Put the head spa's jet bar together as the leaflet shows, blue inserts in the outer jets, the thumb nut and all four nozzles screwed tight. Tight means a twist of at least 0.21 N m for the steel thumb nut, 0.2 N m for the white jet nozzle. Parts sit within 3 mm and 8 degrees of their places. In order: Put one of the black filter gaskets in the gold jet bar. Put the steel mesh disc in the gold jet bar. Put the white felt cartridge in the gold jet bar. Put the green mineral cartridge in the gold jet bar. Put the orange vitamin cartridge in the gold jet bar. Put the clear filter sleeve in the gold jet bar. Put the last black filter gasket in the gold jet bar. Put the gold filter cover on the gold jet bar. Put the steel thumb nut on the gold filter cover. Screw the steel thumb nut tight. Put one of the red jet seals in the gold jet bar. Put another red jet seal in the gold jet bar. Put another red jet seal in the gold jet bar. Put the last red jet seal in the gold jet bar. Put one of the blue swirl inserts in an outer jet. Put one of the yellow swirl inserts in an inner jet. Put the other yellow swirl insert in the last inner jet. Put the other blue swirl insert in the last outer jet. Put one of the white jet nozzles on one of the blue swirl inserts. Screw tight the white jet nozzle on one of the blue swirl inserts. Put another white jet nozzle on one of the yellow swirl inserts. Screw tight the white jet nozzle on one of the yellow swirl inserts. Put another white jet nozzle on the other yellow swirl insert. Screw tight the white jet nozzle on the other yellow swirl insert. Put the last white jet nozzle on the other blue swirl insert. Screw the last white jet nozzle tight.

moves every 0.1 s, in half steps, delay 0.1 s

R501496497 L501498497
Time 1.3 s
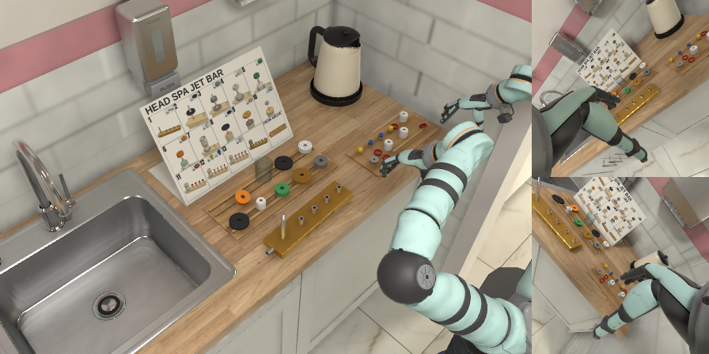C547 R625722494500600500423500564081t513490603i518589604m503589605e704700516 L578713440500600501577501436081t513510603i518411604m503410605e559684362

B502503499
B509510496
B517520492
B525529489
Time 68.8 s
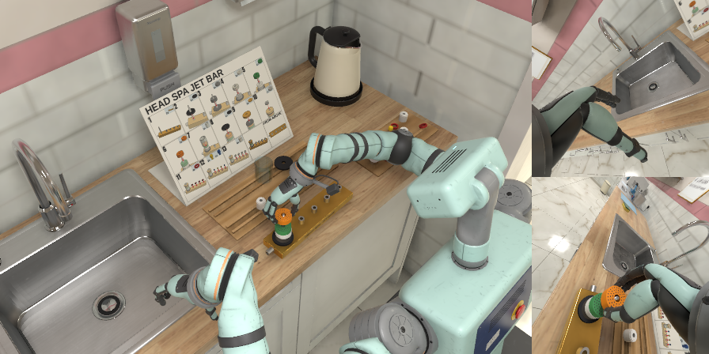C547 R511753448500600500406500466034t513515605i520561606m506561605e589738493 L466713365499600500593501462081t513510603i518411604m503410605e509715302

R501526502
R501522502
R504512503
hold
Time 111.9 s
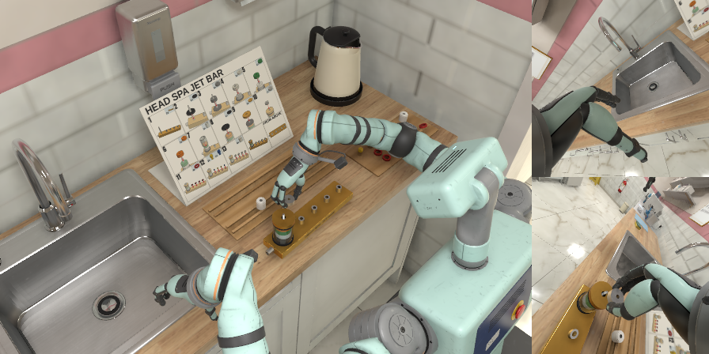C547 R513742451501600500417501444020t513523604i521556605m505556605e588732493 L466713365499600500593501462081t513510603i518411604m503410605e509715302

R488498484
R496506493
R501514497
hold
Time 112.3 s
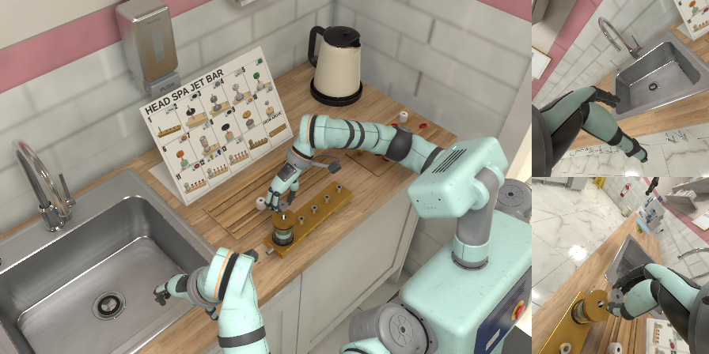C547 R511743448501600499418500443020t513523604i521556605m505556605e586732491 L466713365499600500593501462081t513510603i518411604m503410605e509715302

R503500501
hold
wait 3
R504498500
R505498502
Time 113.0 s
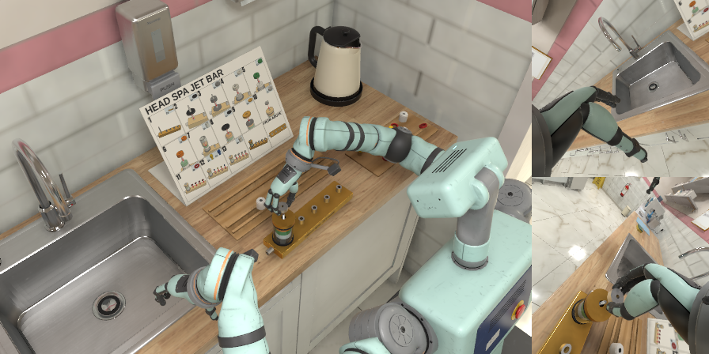C547 R511744448500600499418500443020t513523604i521556605m505556605e587733492 L466713365499600500593501462081t513510603i518411604m503410605e509715302

R505496502
hold
hold
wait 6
R504504500
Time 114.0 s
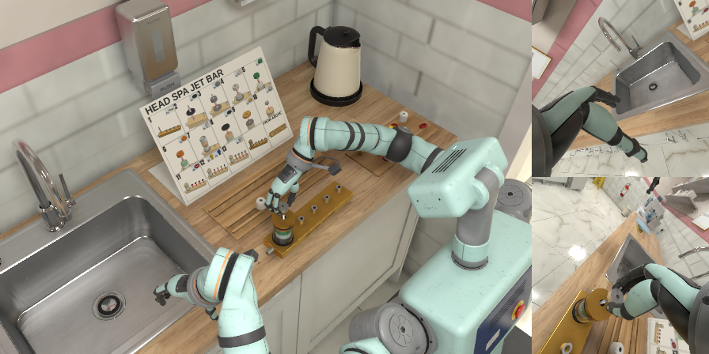C547 R511744449500600499418500443020t513523604i521556605m505556605e587733492 L466713365499600500593501462081t513510603i518411604m503410605e509715302

R505510502
R505512502
R505512502
R504510500
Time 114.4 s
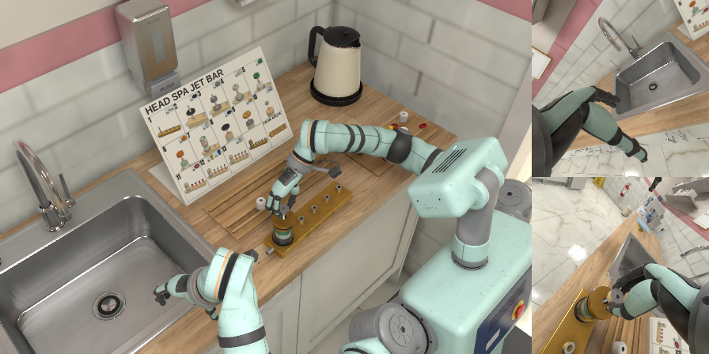C547 R511747449500600499418500443020t513523604i521556605m505556605e587735492 L466713365499600500593501462081t513510603i518411604m503410605e509715302

R503508498
R503504498
hold
hold
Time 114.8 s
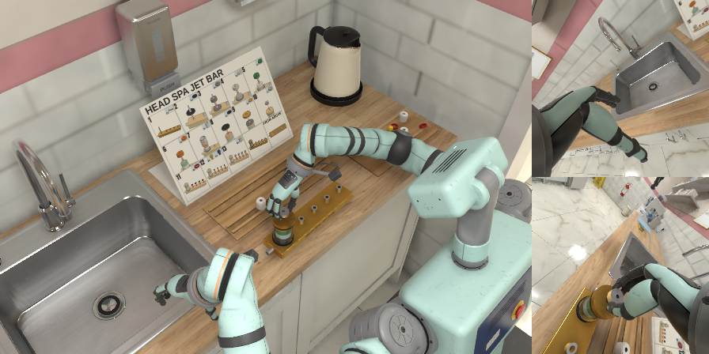C547 R511749449500600499418500443020t513523604i521556605m505556605e588737492 L466713365499600500593501462081t513510603i518411604m503410605e509715302

hold
R503500501
R504502500
R504504500i498491497
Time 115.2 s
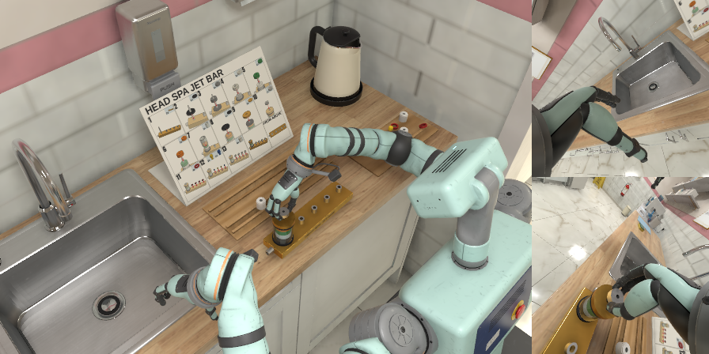C547 R511750449500600499418500443020t513523604i521556605m505556605e588737492 L466713365499600500593501462081t513510603i518411604m503410605e509715302

R504504500
R504502500
hold
hold
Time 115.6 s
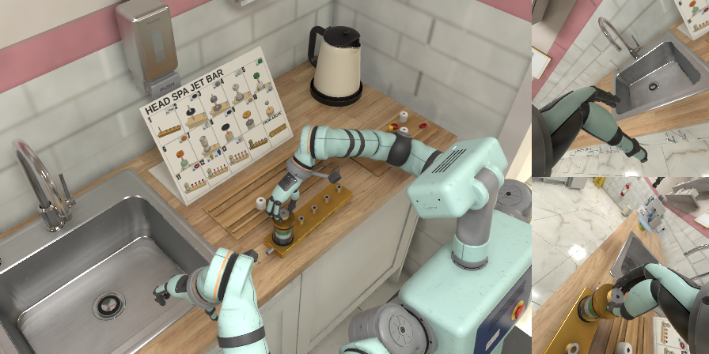C547 R511751449500600499418500443020t513524604i520556605m505556605e588738493 L466713365499600500593501462081t513510603i518411604m503410605e509715302

R504496500500538500500
R504496500500578500500e509472511
R504496500500590500500
R503496498500590500500t501513497m500494498
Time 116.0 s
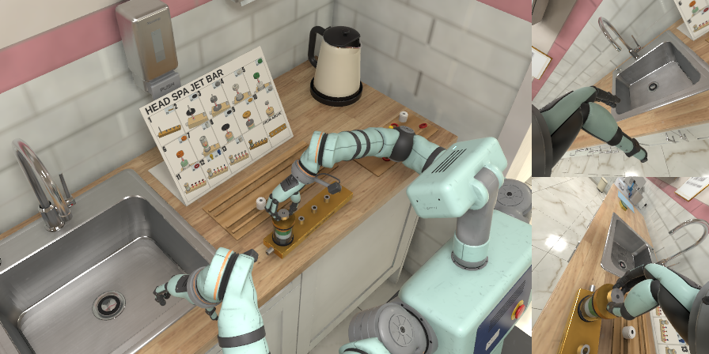C547 R512751448500600499401500486020t513524604i520556605m505556605e589732494 L466713365499600500593501462081t513510603i518411604m503410605e509715302

R503498498500590500500
R503498498500590500500
R503496498500592500500e471426452
R502498499502592499500
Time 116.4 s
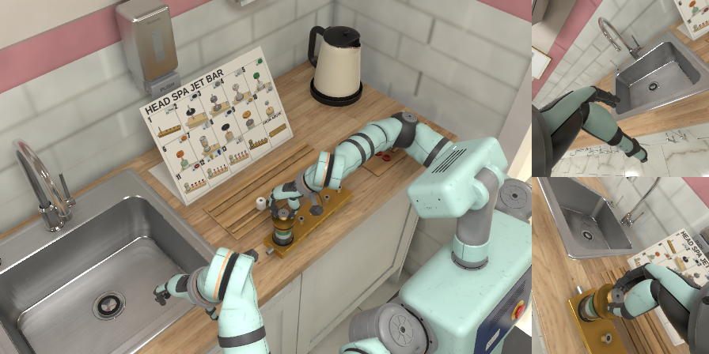C547 R511751448500600499411501545020t512524604i520556605m505556605e587720491 L466713365499600500593501462081t513510603i518411604m503410605e509715302

R504498500502590499500
R504496500503592501500
R503496498502592499500
R504496500500584500500t502510497i499494498m500496498
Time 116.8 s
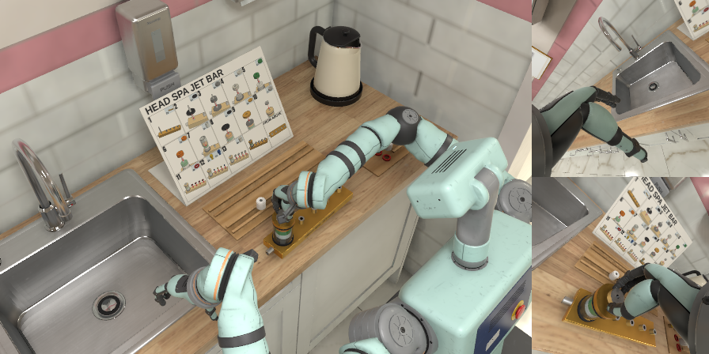C547 R511751448500600499461500592020t512523604i520556605m505556605e581703475 L466713365499600500593501462081t513510603i518411604m503410605e509715302

R503494501501552502500t501503499i499498499m500498499
R503492501501510502500t500499500i500501500m500501500
R504494500500460500500t500499500i500501500m500501500
R504496500500420500500t500499500i500502500m500502500
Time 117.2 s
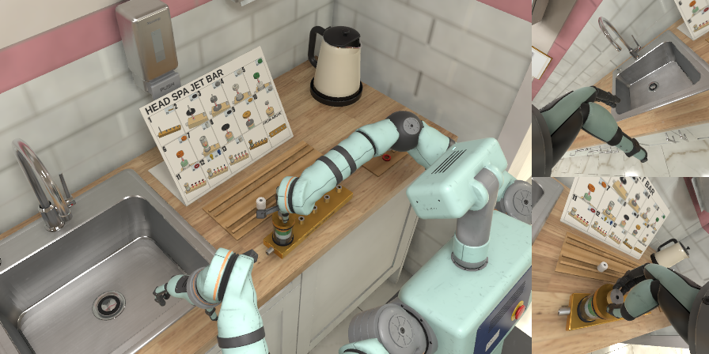C547 R511750448499600500478500598023t512522604i520557605m505557605e579697467 L466713365499600500593501462081t513510603i518411604m503410605e509715302

R504498500500404500500t500498500i500502500m500503500
R503498498500402500500t500495500i500504500m500505500
R502498499500402500500t501495500i500505500m500504500
R503498501498402501500t501497500i500502500m500502500e527600568
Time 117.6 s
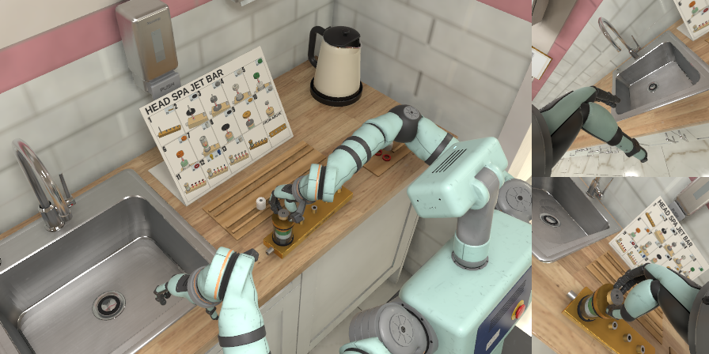C547 R511750448500600500423500564029t512519604i520561605m505561605e584707482 L466713365499600500593501462081t513510603i518411604m503410605e509715302

R505498502498402501500
R505498502500402500500
R504498500500402500500
R503498498498402501500e498568501
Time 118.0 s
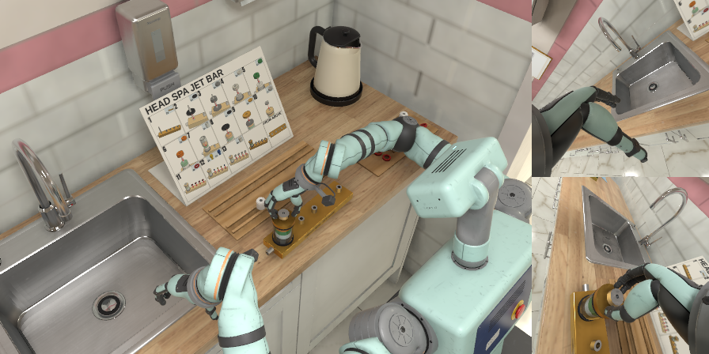C547 R512750448501600500400501494033t512517604i520562605m505562605e589726494 L466713365499600500593501462081t513510603i518411604m503410605e509715302

R502498499497402499500
R503500501499400498500
R503498501500402500500
R503498501499402503500
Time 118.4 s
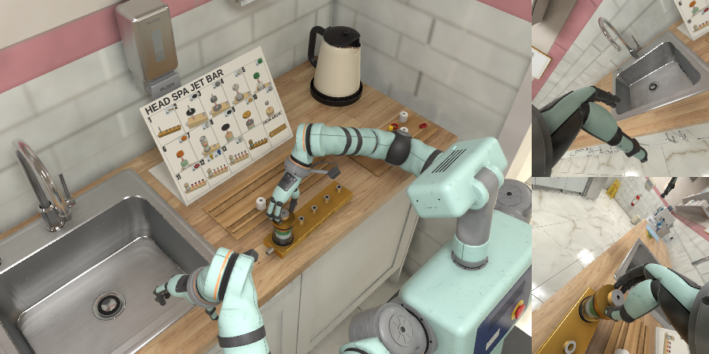C547 R512750448502600500432501427032t512517604i520562605m505562605e587737492 L466713365499600500593501462081t513510603i518411604m503410605e509715302

R503498501500402500500
R503496498500408500500t500503500i500498500m500498500
R503496498501444502500t500506500i500496500m500495500
R503498498503480501500
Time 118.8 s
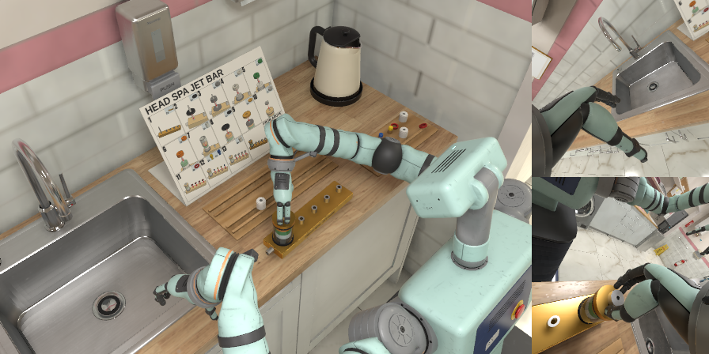C547 R512751448501600499496499400028t512519604i520560605m505560605e577732479 L466713365499600500593501462081t513510603i518411604m503410605e509715302

R504498500t500505500i500496500m500495500
Rt500499500i500496500m500495500
Rt500499500
Rt500504499i500501500m500499499
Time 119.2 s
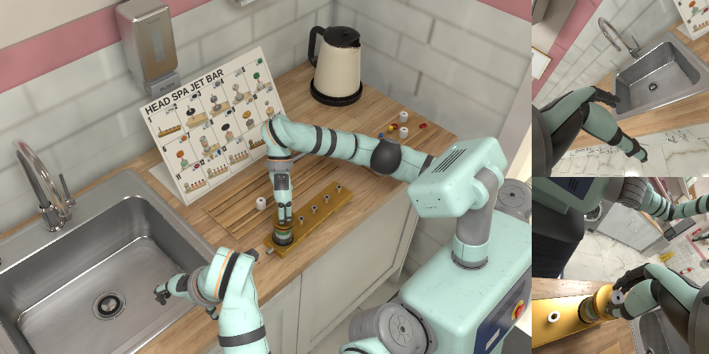C547 R512751448501600500498500400023t512520605i520556605m505556606e576731479 L466713365499600500593501462081t513510603i518411604m503410605e509715302

R503498501500508500500t501511498i499499500m500498499
R503498501500546500500m500498499e522528531
R504496500500588500500t500508498
R506496499501606502500t501508498m500497499
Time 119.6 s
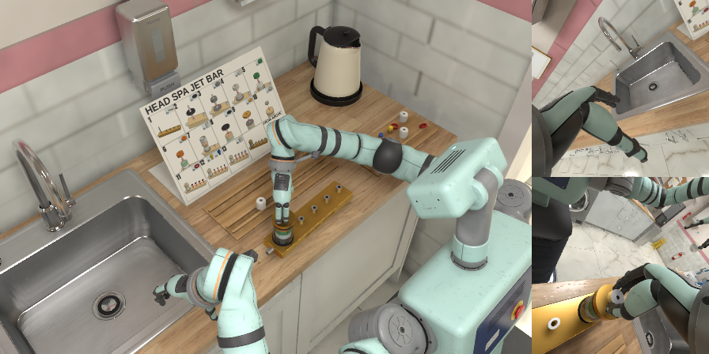C547 R511751448502600500473501404021t512522604i520556605m505556605e578734482 L466713365499600500593501462081t513510603i518411604m503410605e509715302

R505496497499608503500t501508498i500497499m500495498e546516550
R503496498498608501500t502509498i500496499m500493498
R503496498498608501500t502510497i500495498
R503496498498608501500t502512497m500492497
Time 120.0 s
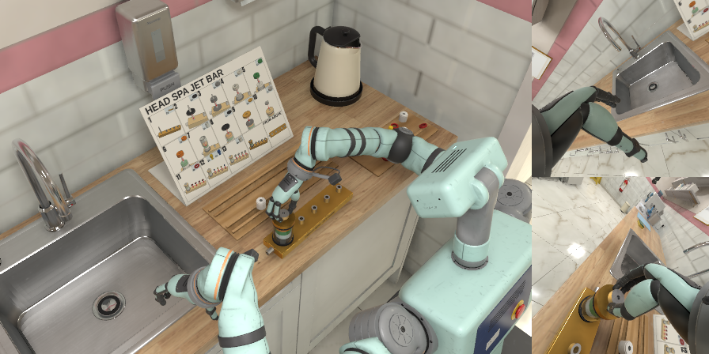C547 R512751448501600500411501455020t512523604i520556605m505557605e588736493 L466713365499600501593501462081t513510603i518411604m503410605e509715302

R503498498500608500500t502513497i499495499m499491497e495436491
R503498501500608500500t503513497
R502496499501608502500
R503498501502608499500i499494498
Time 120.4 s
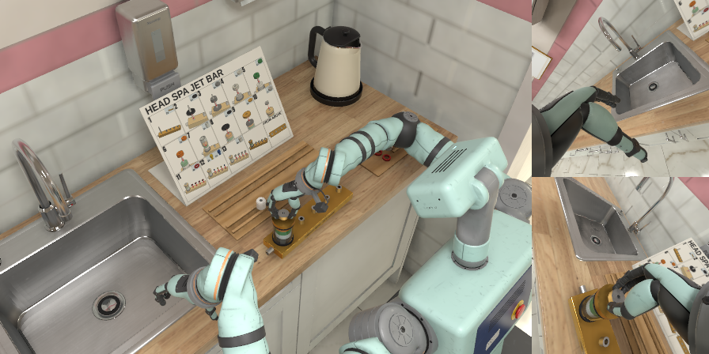C547 R511751448500600498406501535019t513524604i520556605m505557605e588721492 L466713365499600500593501462081t513510603i518411604m503410605e509715302

R503498501502610499500
R503496501502610499500
R504496503502602499500t500509498i499496499m500493498
R505494502503562501500t500503499i500499500m500498499
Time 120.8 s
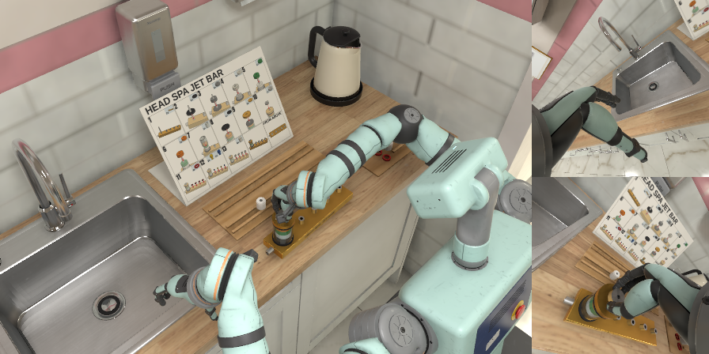C547 R511751448499600498462501593019t514524604i520556605m505557605e581701475 L466713365499600500593501462081t513510603i518411604m503410605e509715302

R505494502503512501500t499500500i500501500m500501500
R505496502502458499500t500499500i500501500m500501500e509530545
R507496501500414500500t500499500i500502500m500502500
R505496502500396500500t500498500i500502500m500503500
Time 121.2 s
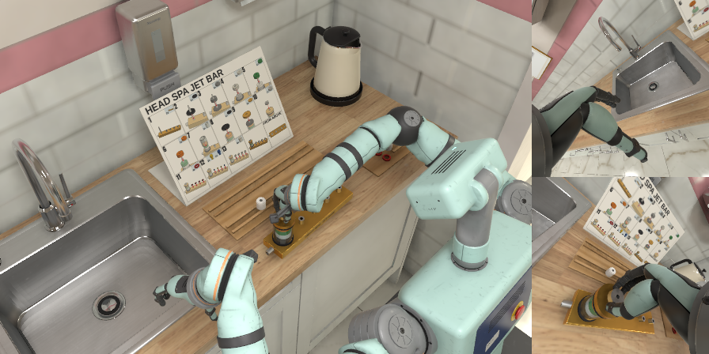C547 R511751448500600499457500590023t514522605i520558605m505558605e580699471 L466713365499600500593501462081t513510603i518411604m503410605e509715302

R503496501500392500500t499495500i500504500m500505500
R503496498500390500500i500504500m500503500
R503498498500390500500t499496500
R503498501498392501500i500501500
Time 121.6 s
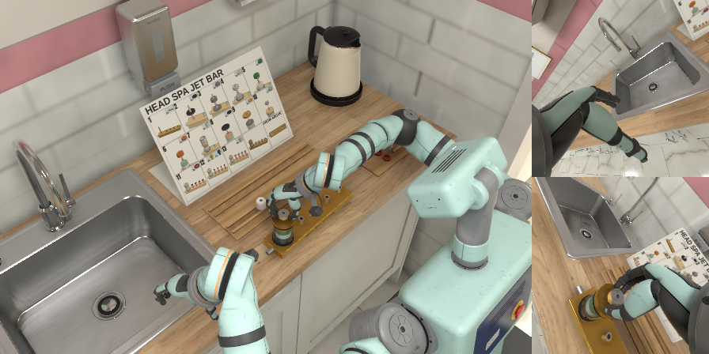C547 R512750448501600500404501529032t513518605i520562605m505562606e587717490 L466713365499600501593501462081t513510603i518411604m503410605e509715302

R504498503498392501500m501500500e509586516
R504498503498392501500
R501498502498392501500
R502496499500392500500
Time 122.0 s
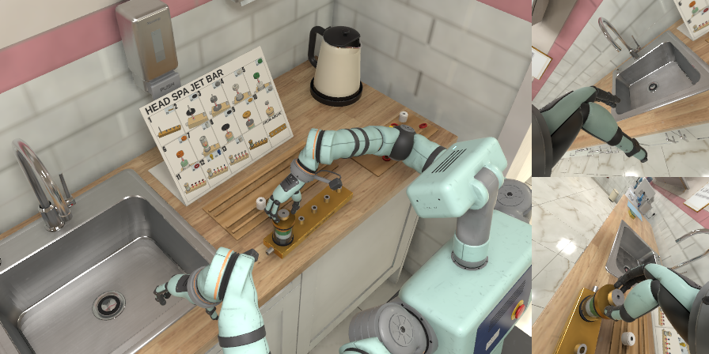C547 R512750448501600500420501441033t513517605i520563605m506562606e588736493 L466713365499600500593501462081t513510603i518411604m503410605e509715302

R503496498500392500500
R504498500498392501500
R503498501499398503500t500503500i500498500m500497500
R502498499501438502500t500505500i500495500m500494500
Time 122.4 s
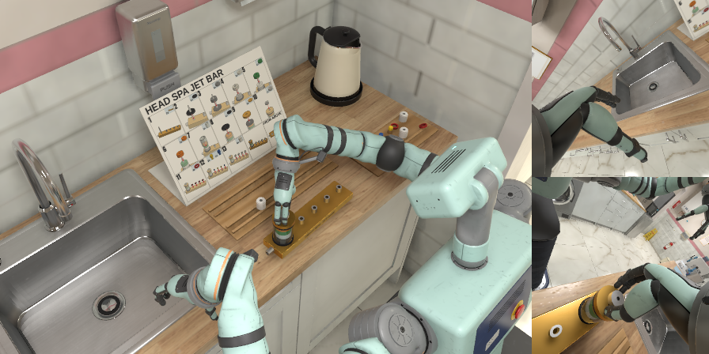C547 R512751448501600499488499401032t513517605i520562605m506562606e578733481 L466713365499600500593501462081t513510603i518411604m503410605e509715302

R503498498503480501500t500505500
Rt500505500i500495500m500494500
R505498502502500499500t500499500i500495500
Rt500502499i499500500m500498499
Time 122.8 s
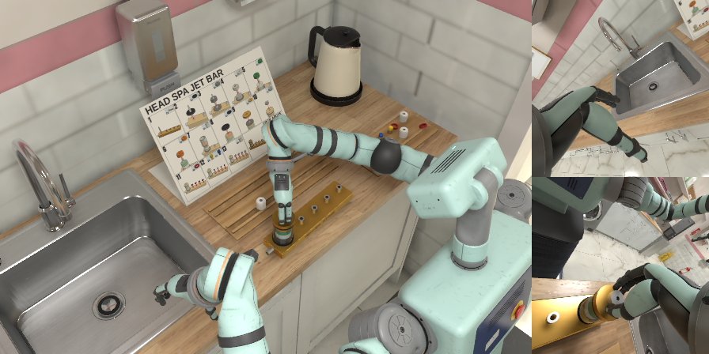C547 R512751448501600500498500400023t512521605i520556605m506557606e577731479 L466713365499600500593501462081t513510603i518411604m503410605e509715302

Rt501508498i499498499m499496498
R503498501500508500500t501514496i499496498m499494497
R503496501500546500500t502516496m499493497e520526528
R503496498500586500500i500495499m500492497
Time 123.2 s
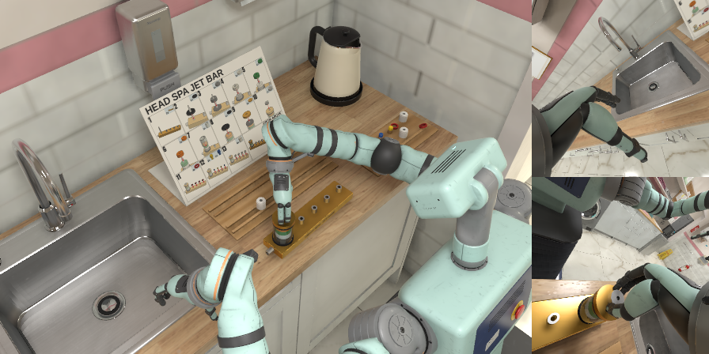C547 R512751448501600500490500400021t513522604i520555604m505556605e577732480 L466713365499600501593501462081t513510603i518411604m503410605e509715302

R504496500501606502500t501514496
R504496500501608502500
R503496498498608501500i499496499e535490538
R503498498498608501500
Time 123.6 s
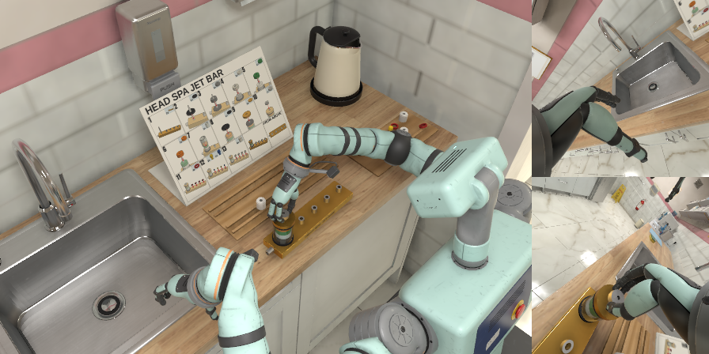C547 R512751448501600500422501437020t513523604i520555605m505557605e587736492 L466713365499600501593501462081t513510603i518411604m503410605e509715302

R503498501500608500500
R503496501500608500500
R503496501501608502500e482424471
R503496501500608500500
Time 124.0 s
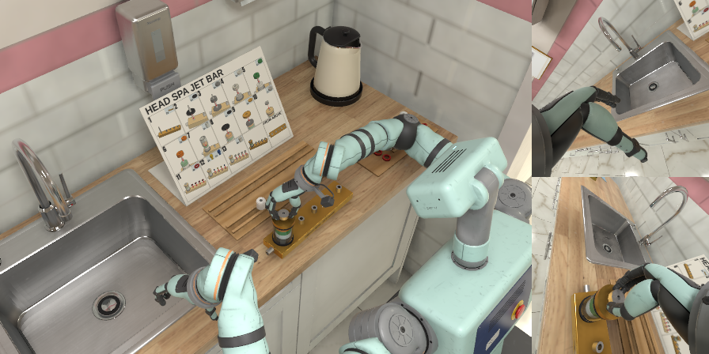C547 R511751448500600499403500525020t513524604i520555605m505557605e588721492 L466713365499600500593501462081t513510603i518411604m503410605e509715302

R504496503502608499500t500512497i499495499m500490497
R504496503502610499500
R504496503502610499500
R506496503502602499500t500509498i499496499m499493498
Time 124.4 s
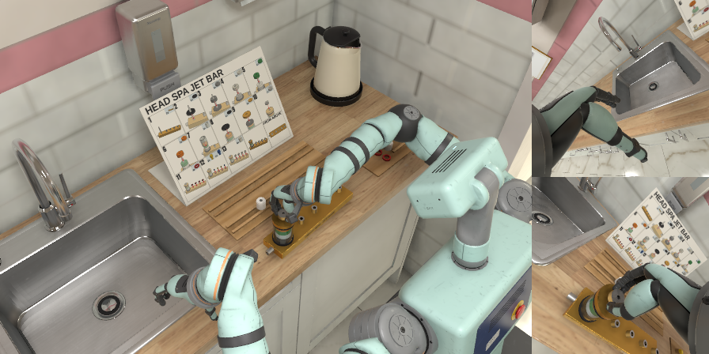C547 R511751448500600498453501588020t514523604i520555605m506557605e581701475 L466713365499600500593501462081t513510603i518411604m503410605e509715302

R505494502503562501500t500503499i500499499m500498499
R505494502503514501500t499500500i500501500m500501500
R507494501502458499500t500499500i500502500m500501500e507528542
R505496502502414499500t500499500i500502500m500502500
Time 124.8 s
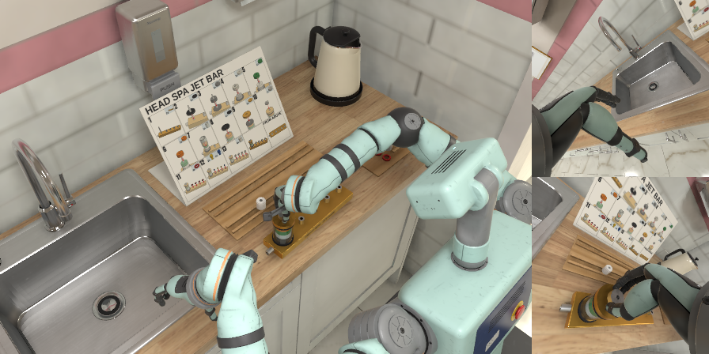C547 R511751448499600500472500596022t514522604i520556605m506558605e580696467 L466713365499600500593501462081t513510603i518411604m503410605e509715302

R505496502500396500500t500498500i500502500m500502500
R504496500500392500500t499496500i500503500m500504500
R503498498500392500500i500503500
R503498498500392500500
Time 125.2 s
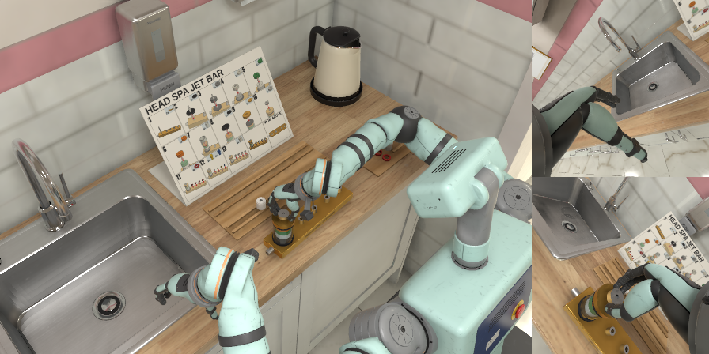C547 R512751448500600499412500548028t514519604i520560605m506561606e586712487 L466713365499600500593501462081t513510603i518411604m503410605e509715302

R503496501500392500500
R504496503500392500500e508584514
R504498503498392501500t499499500
R503500501497392499500
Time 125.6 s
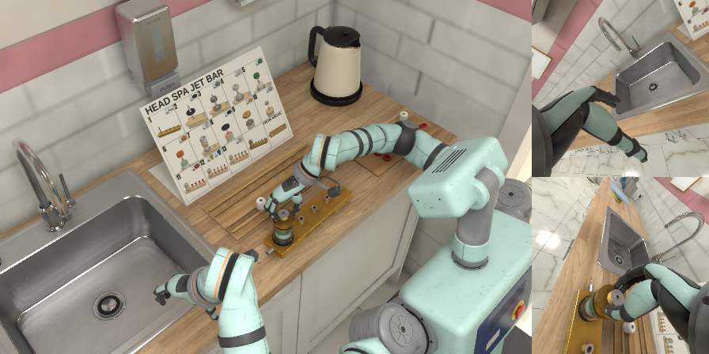C547 R512750448501600500405501468031t513518604i520561605m506562606e590731495 L466713365499600501593501462081t513510603i518411604m503410605e509715302

R502500499499392498500i500501500
R502498499500392500500
R502496499498392501500
R503496501498400501500t500502500i500498500m500496499
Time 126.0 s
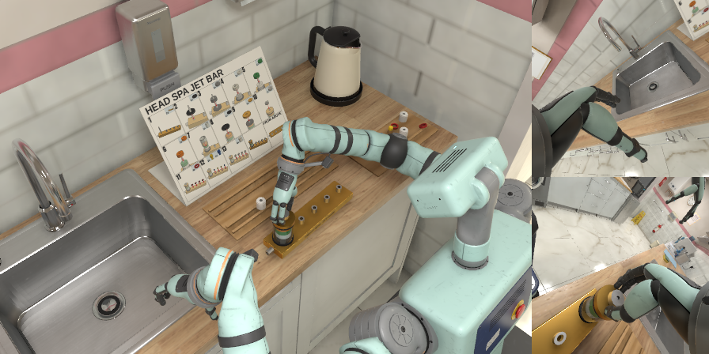C547 R512751448501600500460500408032t513517604i520562605m506562606e584736488 L466713365499600500593501462081t513510603i518411604m503410605e509715302

R503498501501438502500t500505500i500496500m500494499
R504498500503478501500m500495500
Rt500504500i500496500m500496500
Rt500498500i500496500m500496500
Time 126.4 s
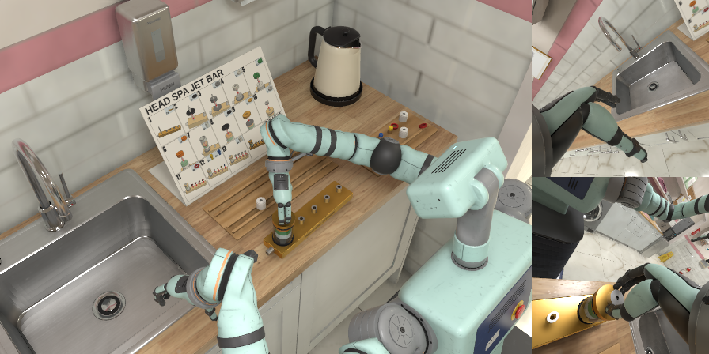C547 R512751448501600499498499400025t512520604i520558605m506558605e577731479 L466713365499600500593501462081t513510603i518411604m503410605e509715302

Rm499500500
Rt501501500i500501501m500499500
R504498500501508502500t501508499i499499500m500497499
R504498503500546500500t501513497i499497499m500494498e520528532
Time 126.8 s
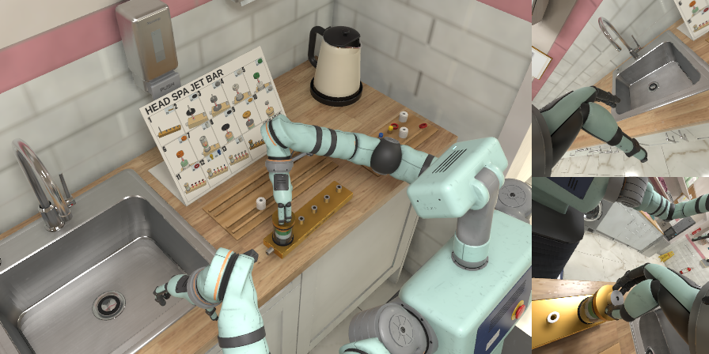C547 R512751448501600500497500400025t513519604i520557605m505557605e577731479 L466713365499600501593501462081t513510603i518411604m503410605e509715302

R504498503500586500500t501511498
R504498500500606500500t501508498i500498499m500496498
R504496500500608500500t502508498i500497499m499495498
R503496498499608503500t502509498i499495499m499493498e537490537
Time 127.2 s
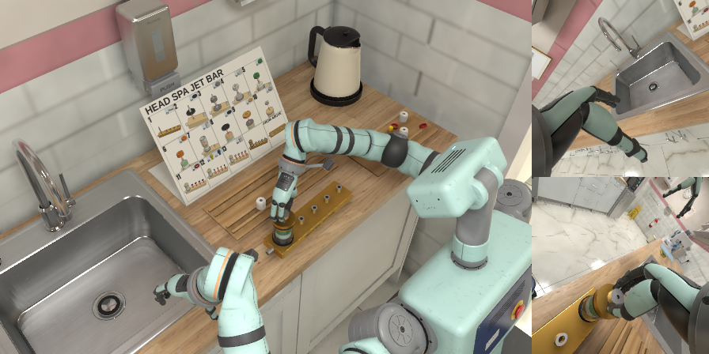C547 R512751449501600500429501429021t512523604i520557605m506557605e587736492 L466713365499600500593501462081t513510603i518411604m503410605e509715302

R503496498499608503500t502511498
R503496498498608501500t502512497i499494499m500492498
R504496500498608501500m500492497
R504496500500610500500i499494498e482420471
